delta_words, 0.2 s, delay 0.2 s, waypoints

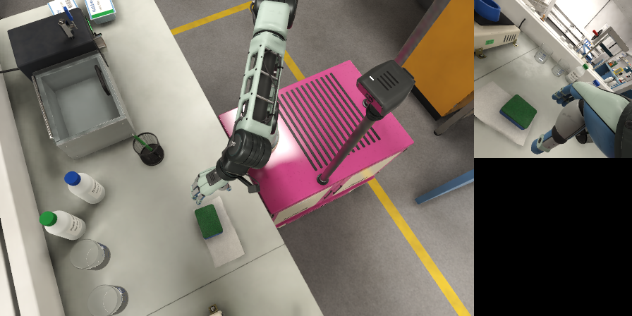R -61 856 248, 0 100 -1, -93 0 -38, 77, tips 13 -6 104, 17 84 105, 3 84 105, -10 84 102, -23 84 88. Camera 1027, 1 92 39, 100 -1 0

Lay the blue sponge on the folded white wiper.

R right 1 up 4 away 2 tipaway 0 open 1t500500500i500501500m500501500r500500500l499501500
